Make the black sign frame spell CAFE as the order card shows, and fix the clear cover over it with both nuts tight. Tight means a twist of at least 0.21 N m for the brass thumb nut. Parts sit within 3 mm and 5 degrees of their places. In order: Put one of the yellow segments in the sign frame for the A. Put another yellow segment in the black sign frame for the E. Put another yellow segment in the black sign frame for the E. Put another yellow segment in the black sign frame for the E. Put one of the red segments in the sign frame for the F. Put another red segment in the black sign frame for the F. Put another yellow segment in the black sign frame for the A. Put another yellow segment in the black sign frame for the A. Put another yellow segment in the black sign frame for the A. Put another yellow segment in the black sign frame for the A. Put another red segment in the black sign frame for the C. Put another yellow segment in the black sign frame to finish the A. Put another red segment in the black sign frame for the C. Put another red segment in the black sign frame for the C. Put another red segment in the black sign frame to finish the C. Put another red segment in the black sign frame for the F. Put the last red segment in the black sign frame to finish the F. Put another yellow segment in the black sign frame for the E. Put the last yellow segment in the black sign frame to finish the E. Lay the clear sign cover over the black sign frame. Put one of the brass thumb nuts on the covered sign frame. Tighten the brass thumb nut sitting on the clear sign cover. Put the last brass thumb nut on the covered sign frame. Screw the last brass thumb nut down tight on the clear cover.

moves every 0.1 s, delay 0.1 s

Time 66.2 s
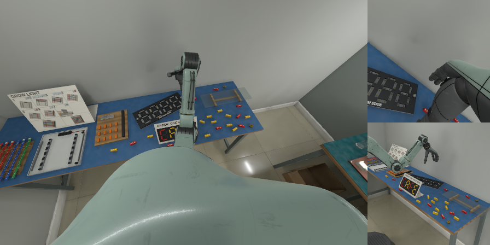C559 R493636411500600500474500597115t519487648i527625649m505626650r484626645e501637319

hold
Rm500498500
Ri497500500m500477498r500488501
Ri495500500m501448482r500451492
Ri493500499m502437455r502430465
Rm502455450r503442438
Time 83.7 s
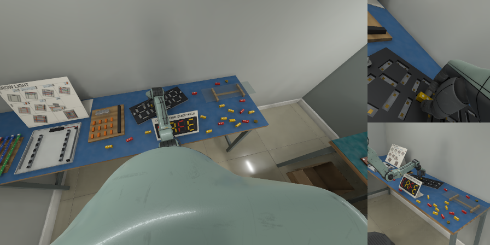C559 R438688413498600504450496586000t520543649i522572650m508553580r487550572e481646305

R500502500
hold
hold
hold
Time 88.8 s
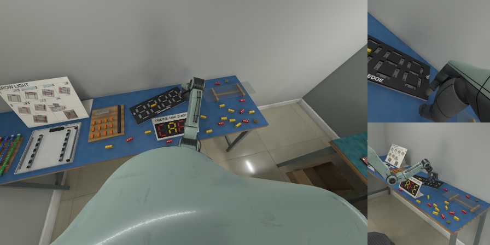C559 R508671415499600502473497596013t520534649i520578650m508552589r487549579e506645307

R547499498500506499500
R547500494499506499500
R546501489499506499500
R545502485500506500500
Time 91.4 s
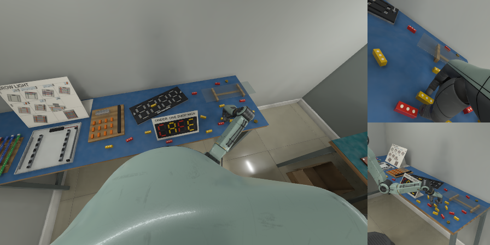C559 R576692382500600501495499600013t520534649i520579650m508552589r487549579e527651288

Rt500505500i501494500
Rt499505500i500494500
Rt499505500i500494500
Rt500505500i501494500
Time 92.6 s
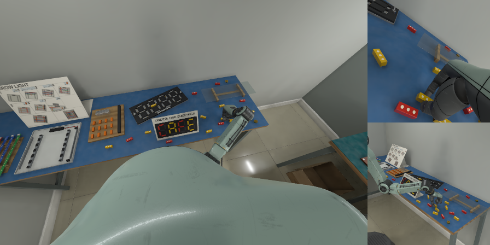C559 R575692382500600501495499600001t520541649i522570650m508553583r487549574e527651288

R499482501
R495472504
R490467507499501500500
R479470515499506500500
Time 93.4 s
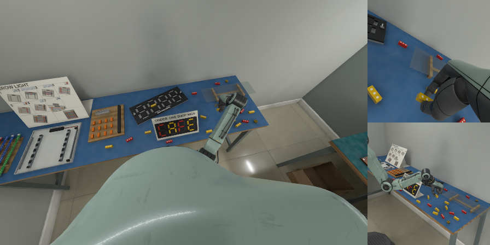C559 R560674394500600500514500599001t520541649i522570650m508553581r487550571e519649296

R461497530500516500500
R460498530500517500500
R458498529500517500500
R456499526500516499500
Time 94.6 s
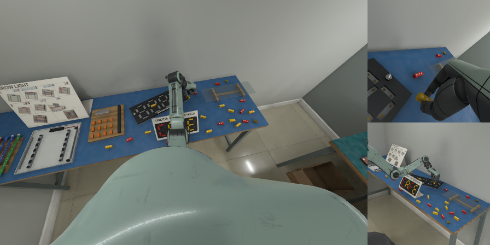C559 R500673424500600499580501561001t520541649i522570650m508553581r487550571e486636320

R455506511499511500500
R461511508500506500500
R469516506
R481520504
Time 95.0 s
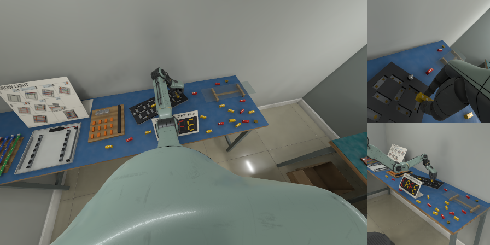C559 R484677428500600498587501549001t520541649i522570650m508553580r487550571e478628326

R491521503
R498517501
R500513500
R500509500
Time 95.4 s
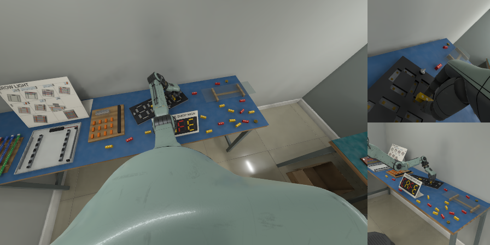C559 R478686429500600498587501549001t520541649i522570650m508553580r487550571e475626328

R500506500
hold
hold
hold
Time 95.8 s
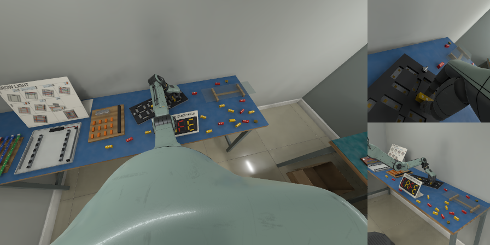C559 R478688429500600498587501549001t520541649i522570650m508553580r487550571e475626328

R500500500500501500500
R500501500501501498500
R499501500501501497500
R499502499
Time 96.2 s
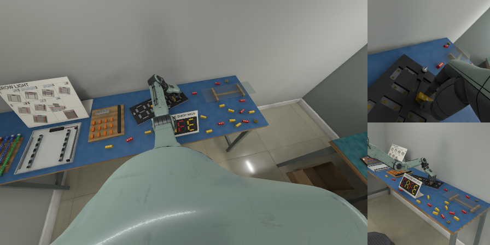C559 R478689429502600499588499548001t520541649i522570650m508553580r487550571e474625328

hold
R500501500
R500501500
R500502500
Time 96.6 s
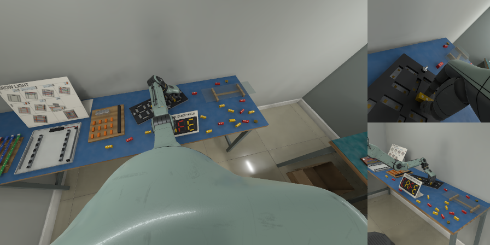C559 R478689429502600499588498548001t520541648i522570650m508553580r487550571e474625328

hold
R500500500
hold
hold
hold
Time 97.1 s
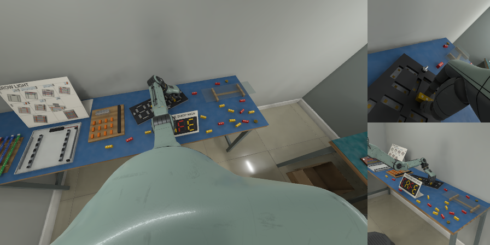C559 R478689429502600499588498548001t520541649i522569650m508553580r487550571e474625328

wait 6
R500501500
hold
hold
hold
R500500499501501501500
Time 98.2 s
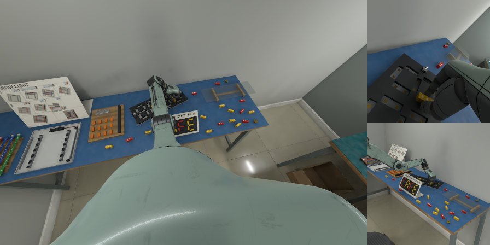C559 R478689429502600499588498548001t520541649i522569650m508553580r487550571e474625328

R500499499502501501500
R500499499502500501500
hold
hold
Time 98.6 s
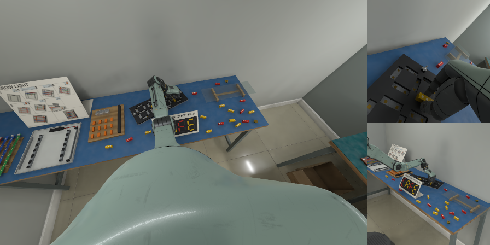C559 R478689429501600502588499547001t520541648i522570650m508553580r487550571e475627326

hold
R500500501499500499500
R500499501498500498500
R500499501498500499500
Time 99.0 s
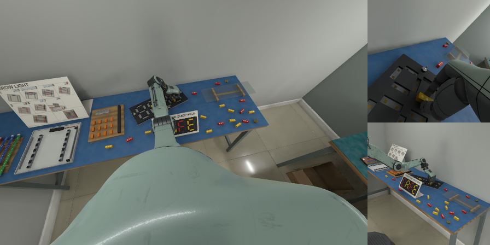C559 R478689429502600501588498547001t520541649i522570650m508553580r487550571e475626327

R500501500
Rt502506499r500501500
hold
hold
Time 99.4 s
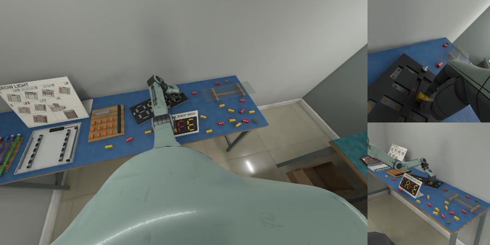C559 R478689429502600499588498547001t520541649i522569650m508553580r487550571e474625328

Rt501503499i500497499
Rt499500500i500501500r500499500
hold
Rt500499500i500501500
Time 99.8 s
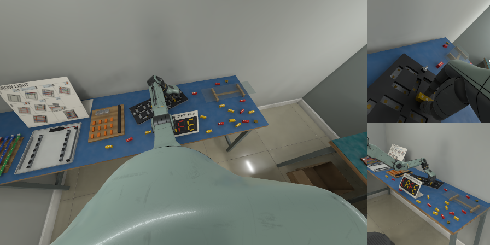C559 R478689429502600499588498547003t519540649i522571651m508553580r487550571e474625328

hold
Rt501498500i500501500
Rt500495500i499505500m500500501
Rt500493500i499506500m500499504r500499504
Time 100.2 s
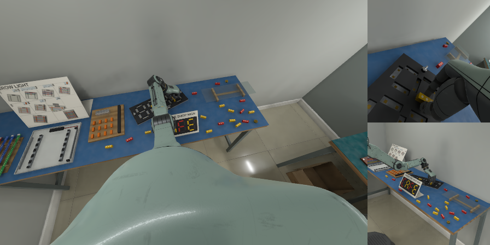C559 R478689429502600499588498547006t520538649i522573650m508553581r487550571e474625328

Rt500493500m500500506r500499506
Rt500497500m500500506r500499506
Rt500500499m500500503r500500504
Rt500501500m499500503
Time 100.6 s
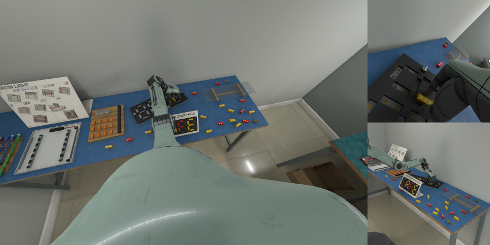C559 R478689429502600499588498547013t520533648i521577651m508552587r487548578e474625328

Rt500501500
Rt500502500r500500501
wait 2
R500492500t500499500i500501499
R502482499t500499500
R507474498
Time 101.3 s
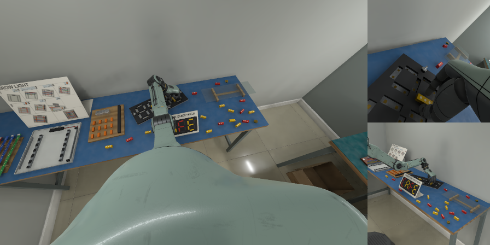C559 R478688429502600499588498547012t520534649i521577650m508552589r487548580e474625328

R515471497500499500500
R527475495500496500500
R539482493500493500500
R545491491499489500500
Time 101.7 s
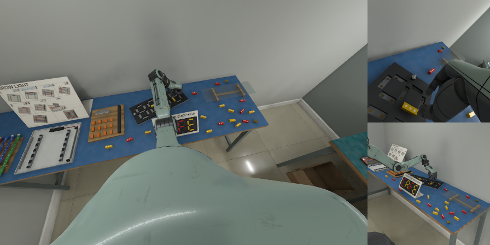C559 R487675427502600500586498551013t520533649i521578650m508552589r487548580e481632324

R547496490499486500500
R547498490500485500500
R547498490500485500500
R547498489500485500500
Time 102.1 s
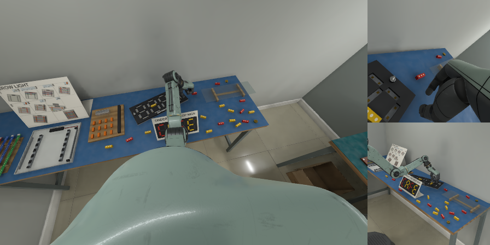C559 R508673423502600500573499568013t520533649i521578650m508552589r487548580e493640315

R547498488500485501500
R546499487500485501500
R545500485500485500500
R543501481501485500500
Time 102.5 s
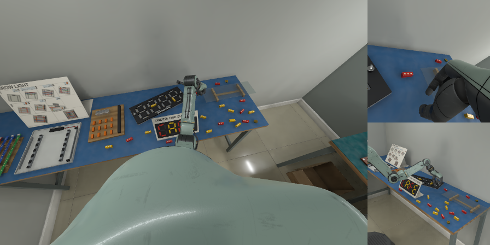C559 R526672418501600500557499582013t520533649i521578650m508552589r487548580e502644310

R541501479501485500500
R541502477500485500500
R540503475499486500500
R539505474500485501500
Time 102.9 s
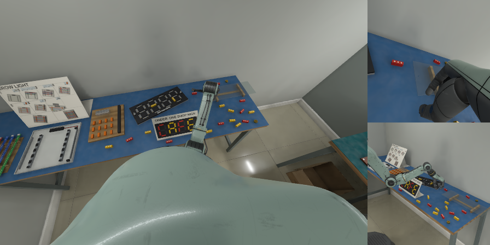C559 R547673408501600501534499594013t520533649i521578650m508552589r487548580e515648301

R539504474500485501500
R540503474500485500500
R540503474500485500500
R539503473499488500500
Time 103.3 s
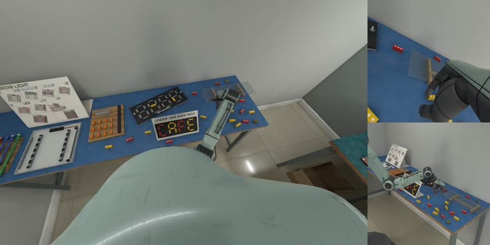C559 R562674397501600501513498599013t520533649i521578650m508552589r487548580e522648297

R539504473499490500500
R538507475
R536512476
R530517480500500500500
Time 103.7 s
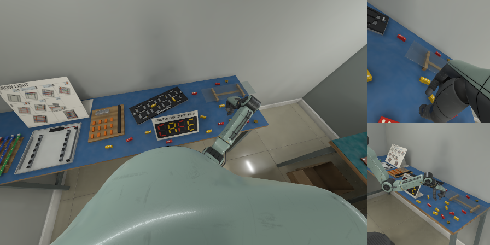C559 R580677385500600501498499600013t520533649i521578650m508552589r487548580e531646293

R522520485
R512522491
R505522496
R501517499
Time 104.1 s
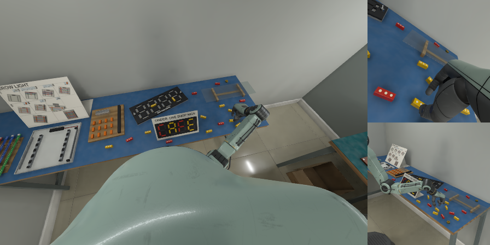C559 R590687378500600501498499600013t520533649i521578650m508552589r487548580e535647289

R500512500
R499509500
R499506500
R500503500
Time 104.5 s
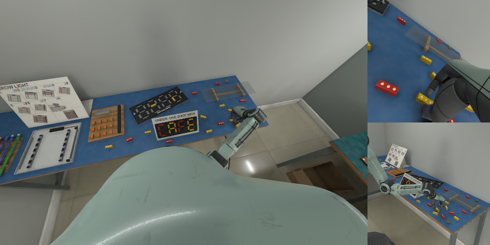C559 R590692378500600501498499600013t520533649i521578650m508552589r487548580e534647289

hold
hold
hold
Rt500503500i500499500
R499499500t500505500i500497500
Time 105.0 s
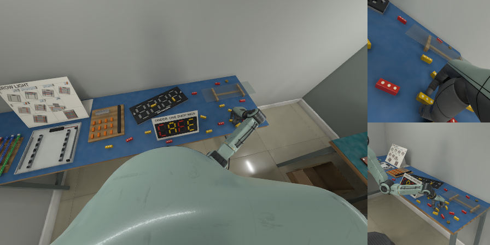C559 R590692378500600501498499600012t520534649i521578650m508552589r487548580e534647289

hold
Rt500504500
Rt500504500i500497500
hold
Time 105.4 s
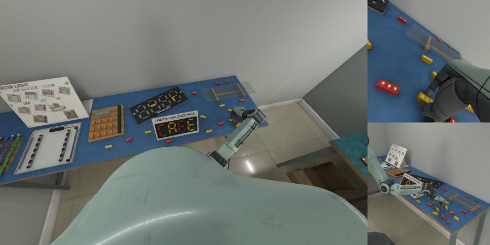C559 R590692378500600501498499600005t520540649i521575650m508552589r487548580e534647289

Rt500504500i500497500
Rt500504500i500497500
Rt500501500
Rt500502499i500499499
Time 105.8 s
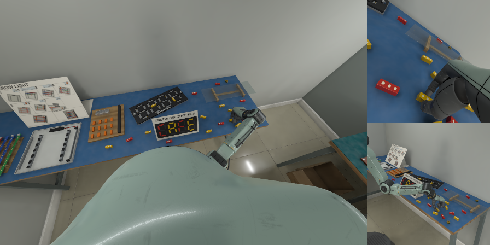C559 R590692378500600501498499600001t520542649i521573650m508552589r487548580e534647289

Rt500504499i500497499m500500497r500500497
Rt500505498m501500496r500500496
hold
Rt500504499i500496499m500500496r500500497
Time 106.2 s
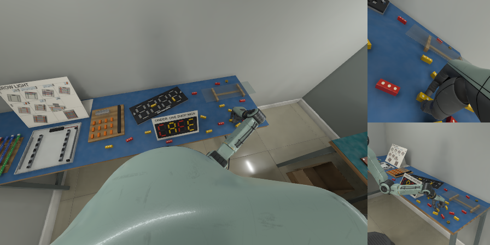C559 R590692378500600501498499600000t520543648i521573650m508552586r487548576e534647289

Rm500500496r500500497
Ri501496499m500500496r500501497
hold
Rm500501498r500501498
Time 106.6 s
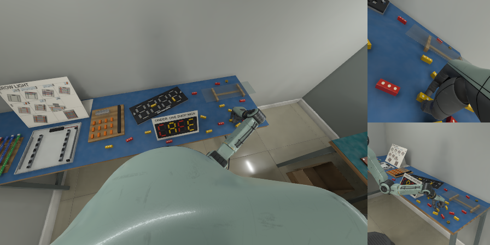C559 R590692378500600501498499600000t520543648i521572650m508552582r487549573e534647289

hold
hold
R500491500
R500482500
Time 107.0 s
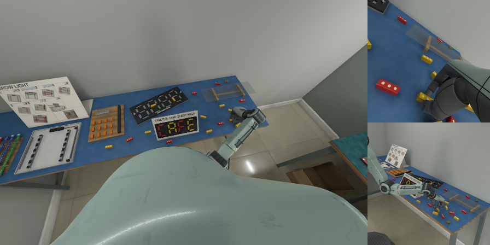C559 R590692378500600501498499600001t520543648i522572650m508553580r487550571e534647289

R497473502
R491468505
R480470513500498501500
R470477519500496501500
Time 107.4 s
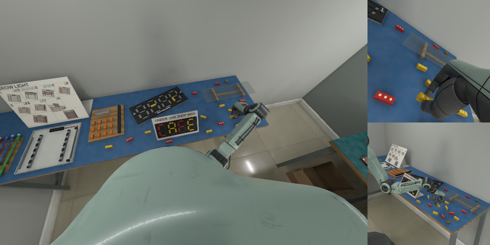C559 R587679380500600502498498600001t519543648i522572650m508553580r487550571e534646290

R464485523500494500500
R462492525501493500500
R461497525501494501500
R461498525501494501500
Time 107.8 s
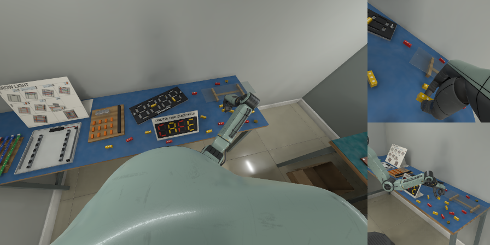C559 R571674390500600502489498599001t519543648i522572650m508553580r487550571e531646295

R461498526501493501500
R460498526501493501500
R460498525501493500500
R460498524501494500500
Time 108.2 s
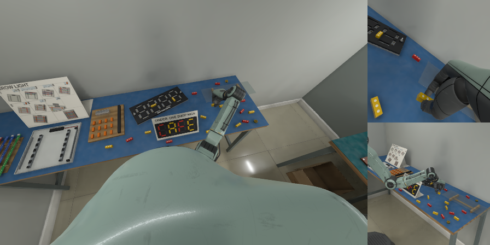C559 R551673403499600503477497597001t519543648i522572650m508553580r487550571e524644303

R459498522502494501500
R458499520502493501500
R457499519501493501500t502504499i500496499
R456500517501494500500
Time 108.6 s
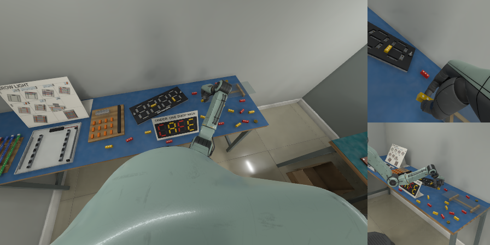C559 R532672413498600504468495594001t520543648i522572650m508553580r487550571e518643308

R455500515502494500500
R455501514502493501500
R455502513501493501500
R455503513501494501500
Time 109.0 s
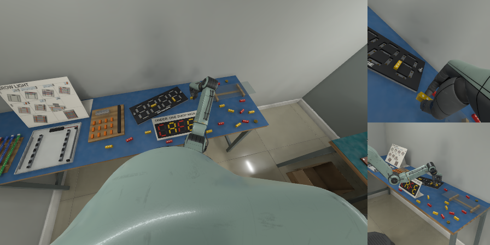C559 R515673419498600506459494591001t521543648i521572650m508553580r487550571e512642311

R455504513501495501500
R458507511501496500500
R465512509
R473516508
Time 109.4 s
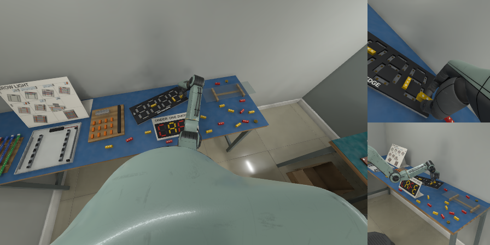C559 R495676425497600506453493588001t521543648i521572650m508553580r487550571e505641314

R484519505
R493520502t499504499
R498518500
R500513500
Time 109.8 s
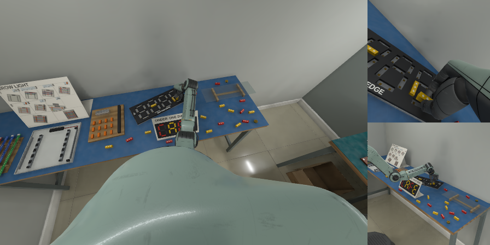C559 R489684426497600506453493588001t520543648i521572650m508553580r487550571e501641314

R500508500
R500505499
R500502500
R500501500
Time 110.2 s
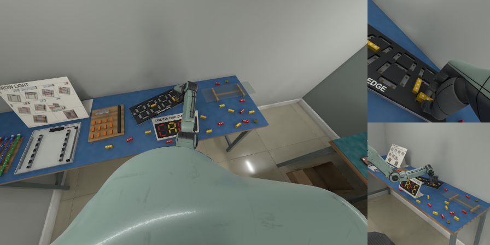C559 R489688426497600506453493588001t520543648i521572650m508553580r487550571e501641314

hold
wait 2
R500500499500499500500
R500501499500498500500
hold
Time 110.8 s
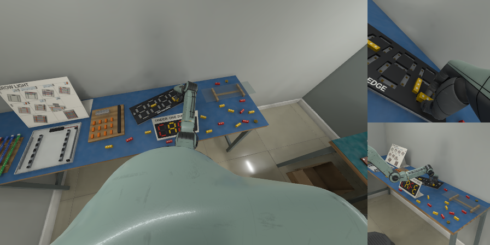C559 R489688426497600507452493588001t520543648i521572650m508553580r487550571e501641314

R500501500
hold
R501502499
hold
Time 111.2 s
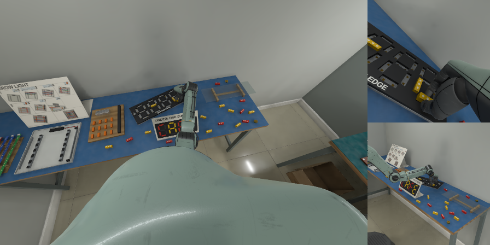C559 R489688426497600507451493587001t520543648i521572650m508553580r487550571e501641314

R500501500
R500501500
hold
hold
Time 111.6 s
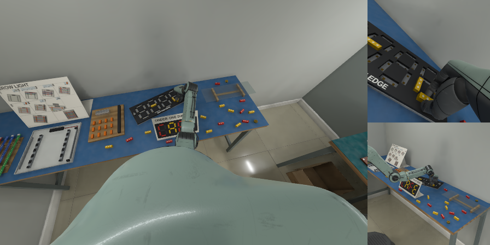C559 R489689426497600507451493587001t520543648i521572650m508553580r487550571e501641314

hold
Rt500502499i500498499
Rt500499500i500499500
Ri500501500
hold
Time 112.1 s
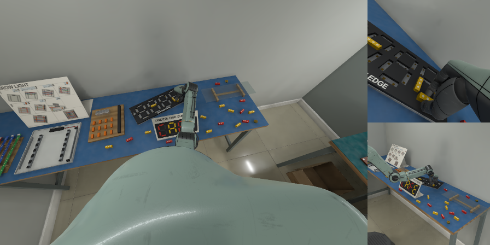C559 R489689426497600507451493587002t519542648i521573650m508553580r487550571e501642314

Rt500499500i500501500
Ri500502500
Rt500496500i499505500
Rt500495500i499504500m500500502r500500502
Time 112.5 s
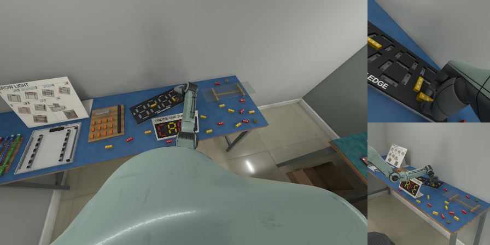C559 R489689426497600507451493587004t519541649i521574650m508553580r487550571e501642314

Rt500495500r500499505
Rm500501504r500499506
Rt500498500m499501504r500499505
Rm500500503r500500503
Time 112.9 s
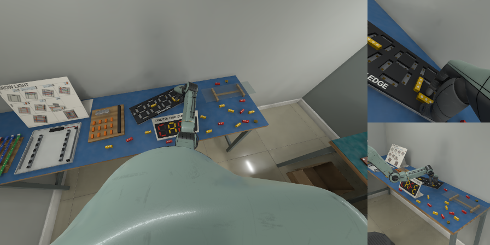C559 R489689426497600507451493587012t519536649i520578650m508554583r487549577e501642314

Rm500500503r500500502
hold
Rm500500502
R500495500t500499500m500500502
R500487500m500499502
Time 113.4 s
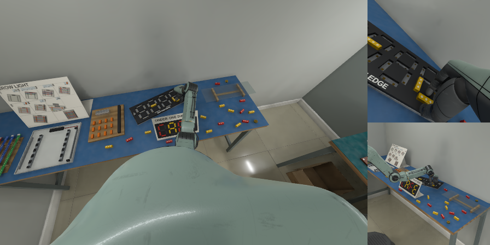C559 R489689426497600507451493587012t519535648i520578650m508554587r487549579e501642314

R504479499
R510471496m500499501
R521471494
R533478491
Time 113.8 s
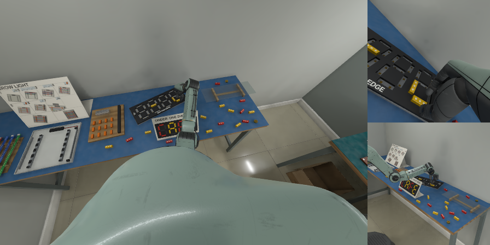C559 R491680425497600507451493587013t519534649i520578650m508553589r487549579e502641314

R541486489499499500500
R544493488
R546497488498500500500
R546499488
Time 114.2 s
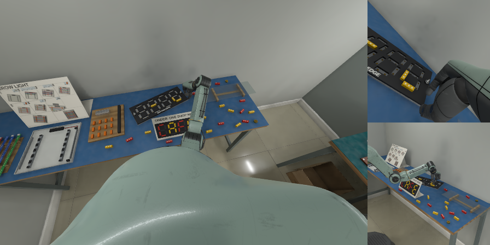C559 R508673421497600507451493587012t519534649i520578650m508552589r487549579e510641313

R546499487499500499500
R545499486499500499500
R544499484
R543500481499500499500
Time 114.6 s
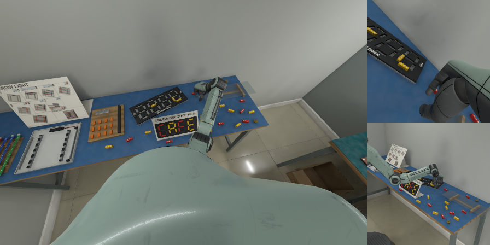C559 R531672414498600505451494587012t519534649i520578650m508552589r487549579e521640310

R542502478498500499500
R541502476
R540502475
R539503473499500499500
